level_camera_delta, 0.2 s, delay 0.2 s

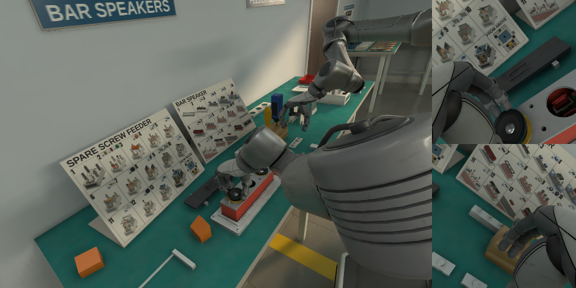R 261 406 806, -1 100 0, -78 -1 63, 59, tips 12 14 134, 25 89 135, 7 88 135, -11 44 71. L 7 475 537, 0 100 1, 78 0 -63, 44, tips 14 -20 134, 26 -80 135, 7 -80 135, -12 -46 60. Base. Camera 565, -5 49 87, 99 11 0

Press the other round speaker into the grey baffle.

R500500500500500500501t499500500i500500500m500500500r500500500 L500505500500500500485t500491498i499505499m500504499r500500500 B500500500
